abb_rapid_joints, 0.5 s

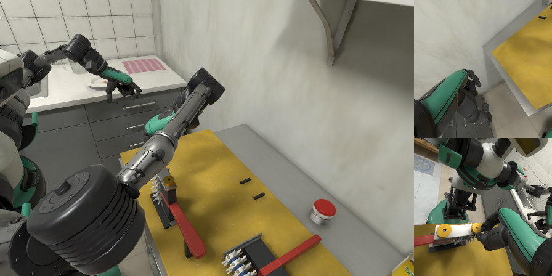R joints 136 35 -113 82 156 -102 -99, 436 -121 217, 0 0 -100, -83 56 0, 0, tips 20 41 122, 17 58 124, 5 44 117, -10 43 56, -22 42 51. L joints 127 74 -83 131 87 -90 57, 420 220 208, 0 0 -100, -100 0 0, 28, tips 16 -17 107, 16 -77 107, 6 -44 74, -10 -40 66, -22 -39 60. Torso joints 214. Base. Camera 298 -565 613, 42 69 -59, 87 -49 6
T_ROB_R: MoveAbsJ [135.9,34.9,-112.7,81.5,155.8,-102.1,-98.9], vmax, fine, tool0;
T_ROB_R: g_MoveTo 0.0;
T_ROB_R: Set_thumb [20.1,40.7,121.8];
T_ROB_R: Set_index [17.0,57.7,124.3];
T_ROB_R: Set_middle [5.1,44.1,117.3];
T_ROB_R: Set_ring [-10.0,43.2,55.6];
T_ROB_R: Set_little [-21.9,41.6,50.6];
T_ROB_L: MoveAbsJ [126.9,74.1,-83.0,131.4,86.8,-90.1,57.1], vmax, fine, tool0;
T_ROB_L: g_MoveTo 27.8;
T_ROB_L: Set_thumb [15.6,-17.4,106.7];
T_ROB_L: Set_index [16.2,-76.7,107.4];
T_ROB_L: Set_middle [6.3,-43.7,74.2];
T_ROB_L: Set_ring [-9.6,-39.8,65.9];
T_ROB_L: Set_little [-21.6,-38.6,59.9];
Set_torso [213.8];
Set_base [0.0,0.0,0.0];

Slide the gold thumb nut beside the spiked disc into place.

T_ROB_R: MoveAbsJ [136.2,35.3,-112.6,81.8,155.8,-102.8,-98.7], vmax, fine, tool0;
T_ROB_R: g_MoveTo 37.0;
T_ROB_R: Set_thumb [14.8,19.0,124.2];
T_ROB_R: Set_index [24.3,74.3,125.3];
T_ROB_R: Set_middle [6.5,71.5,124.7];
T_ROB_R: Set_ring [-9.9,41.2,62.4];
T_ROB_R: Set_little [-20.8,38.9,58.8];
T_ROB_L: g_MoveTo 27.7;
T_ROB_L: Set_thumb [16.1,-17.9,106.8];
T_ROB_L: Set_index [16.2,-75.9,107.8];
T_ROB_L: Set_middle [6.3,-43.7,74.0];
T_ROB_L: Set_ring [-9.7,-40.2,65.1];
T_ROB_L: Set_little [-21.5,-38.6,59.9];
Set_base [-0.3,0.2,0.0];
